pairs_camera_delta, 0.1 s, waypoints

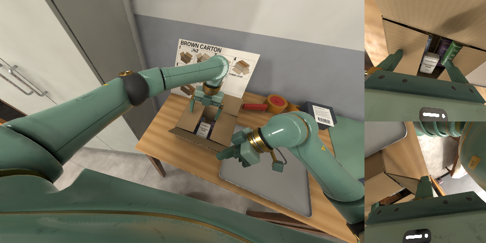R 132 118 432, -60 49 64, -39 52 -76, 0. L 100 -38 587, -9 69 72, 93 32 -20, 109. Base. Camera 584, 0 -56 -83

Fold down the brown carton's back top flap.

R: position x=+16 y=-39 z=+8 rotation rx=+5.8 ry=+2.4 rz=-0.9 grip=+1 | L: position x=+2 y=+4 z=+3 rotation rx=-1.0 ry=+0.6 rz=+0.2 grip=+1 | base forward=+0 left=+0 turn_left=+0.0
